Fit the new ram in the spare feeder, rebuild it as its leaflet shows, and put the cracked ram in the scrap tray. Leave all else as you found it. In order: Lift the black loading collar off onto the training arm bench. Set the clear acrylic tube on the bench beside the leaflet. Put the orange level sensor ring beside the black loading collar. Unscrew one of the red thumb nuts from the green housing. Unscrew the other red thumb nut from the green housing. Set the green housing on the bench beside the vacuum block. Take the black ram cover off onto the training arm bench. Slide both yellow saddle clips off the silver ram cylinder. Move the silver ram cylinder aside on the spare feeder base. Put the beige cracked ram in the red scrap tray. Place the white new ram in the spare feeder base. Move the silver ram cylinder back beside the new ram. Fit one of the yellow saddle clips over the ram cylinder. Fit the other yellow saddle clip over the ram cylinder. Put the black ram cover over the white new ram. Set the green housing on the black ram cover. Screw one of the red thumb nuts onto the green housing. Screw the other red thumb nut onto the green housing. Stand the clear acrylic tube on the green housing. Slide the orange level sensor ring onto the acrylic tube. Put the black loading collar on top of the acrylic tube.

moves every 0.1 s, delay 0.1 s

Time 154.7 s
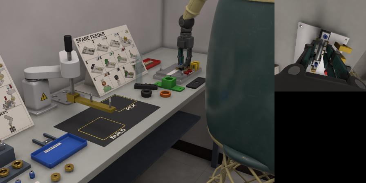C522 R567631688501600500583500445032e610474633

R508466487500500500516
R519494473
R524515469
R519518475
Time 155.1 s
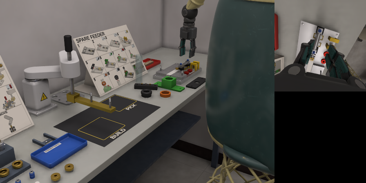C522 R572619682500600501583500445048e615465626

R511511485
R505503493
hold
R500500499
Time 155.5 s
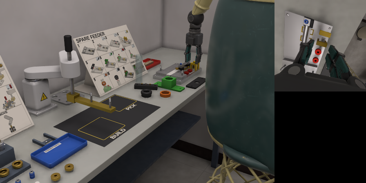C522 R577624675500600501583500445048e616464625

hold
hold
R500506500
R500513500
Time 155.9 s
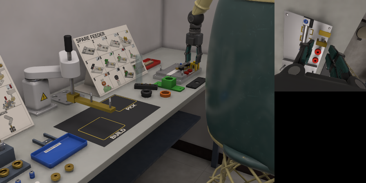C522 R577625675500600500583500445048e616464625

R499516500
R499514500
R500507499
R500501499
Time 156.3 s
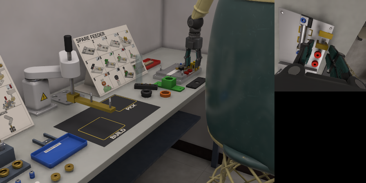C522 R577631675501600500583500445048e614468629

hold
hold
R499500500500500500476
hold
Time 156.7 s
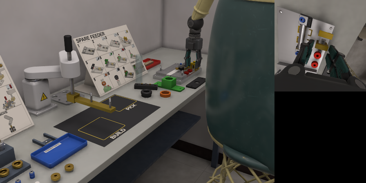C522 R577631675500600500583500445048e613469629

R500499499
hold
R499497499
R498490500
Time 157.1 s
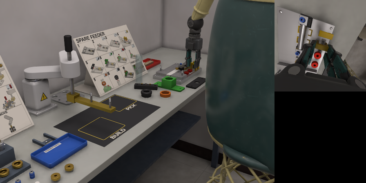C522 R577631675500600500583500445035e614469629

R496481501
R486473505
R476470509
R469481512e486497497
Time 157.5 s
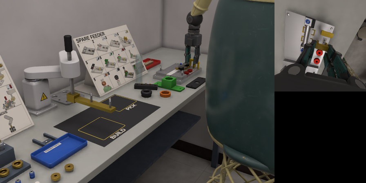C522 R575624676500600500583500445035e615465626

R469496513e481506504
R480511509e484513510
R493521504e490514512
R501522500e494513511
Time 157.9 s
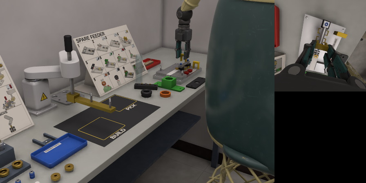C522 R563621681501600500583499445035e608466627

R501517499e496511508
R500508499e498506504
R500502499e499502501
Re499500500
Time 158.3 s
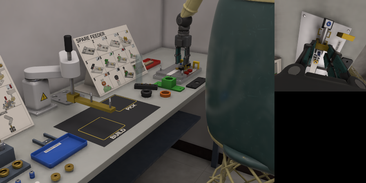C522 R563629681500600500583500445035e606471630

hold
hold
R500501500
R500503500
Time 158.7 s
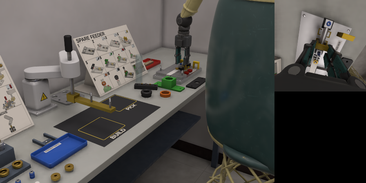C522 R563629681500600500583500445035e606471630

R500504500
R500505499
hold
hold
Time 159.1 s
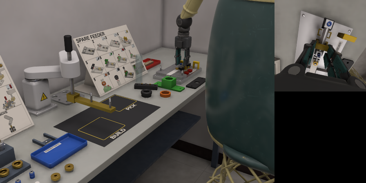C522 R563631682501600500583500445035e605472631

hold
hold
R500503500
R500507500
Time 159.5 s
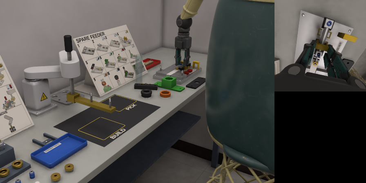C522 R563631681500600500583500445035e605472631

hold
hold
R500503499
R500502499
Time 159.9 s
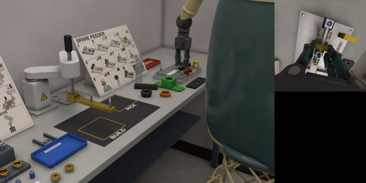C522 R563632682501600500583500445035e605473632

R500500499
hold
R500499499
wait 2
R500499499500501500514
R500499499500501500513
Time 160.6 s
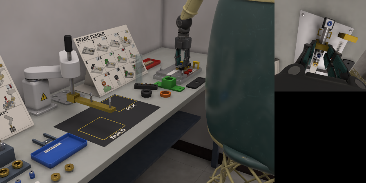C522 R563632682500600500583500445035e605473631

hold
hold
R500494499
R501482499
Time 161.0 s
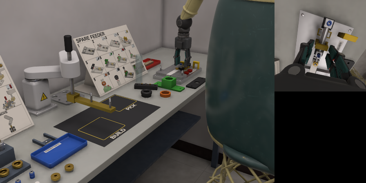C522 R563631681500600500583500444048e605472631

R509472502
R522468506
R535479510
R543499513
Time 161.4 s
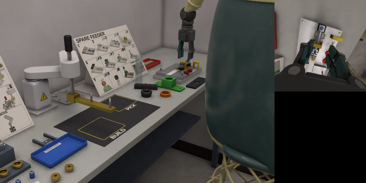C522 R570620683500600501583500444048e612466627

R541513513
R531513510
R518507505
R507501500
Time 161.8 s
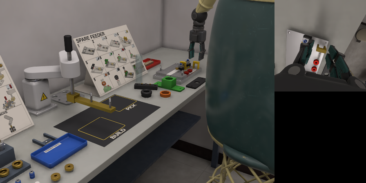C522 R585624689500600500583500444048e624469629

hold
R498498498
R499499499500499500500
R500500499
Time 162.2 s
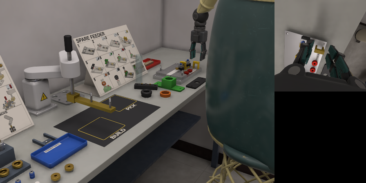C522 R586624689500600500583500444048e625469629

R501501500500500500500
R501505501
R500511500500499500500
R500515499
